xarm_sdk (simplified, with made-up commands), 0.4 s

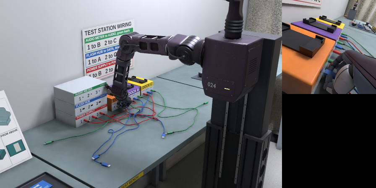R -42 -645 867, -2 -44 -90, -100 1 2, 0, tips 12 34 89, 14 53 94, 6 38 53, -9 36 47, -19 35 43. Base. Camera 1269 555 1642, -72 -58 -37, -63 78 1
arm.set_servo_cartesian([-41.8, -645.1, 866.8, 178.7, -25.9, -89.9])
arm.set_gripper_position(0)
arm.move_thumb(12.4, 33.6, 88.9)
arm.move_index(14.3, 52.9, 94.1)
arm.move_middle(5.7, 38.4, 52.5)
arm.move_ring(-8.6, 36.0, 46.8)
arm.move_little(-18.7, 34.8, 43.0)
base.move(0.0, 0.0, 0.0)

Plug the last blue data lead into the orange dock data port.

arm.set_servo_cartesian([-47.0, -631.2, 865.0, 177.7, -23.3, -87.9])
arm.set_gripper_position(1)
arm.move_thumb(15.9, 41.7, 84.5)
arm.move_index(18.6, 32.9, 84.2)
arm.move_middle(5.7, 38.4, 52.4)
arm.move_ring(-8.8, 36.3, 47.3)
arm.move_little(-18.6, 34.8, 42.1)
base.move(0.1, -0.4, 0.0)
